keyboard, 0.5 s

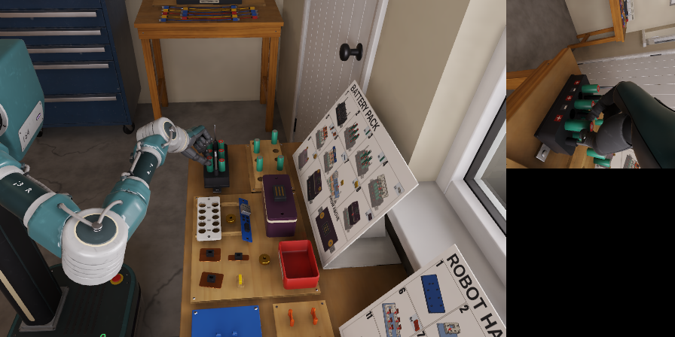R -111 685 829, 59 80 8, -9 -3 100, 3, tips 15 35 124, 15 62 125, 6 45 63, -10 43 56, -22 41 51. Camera 758, 2 65 76, 100 -2 0

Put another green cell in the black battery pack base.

> f1 x3 thumb -1 -16 5 index -2 14 5
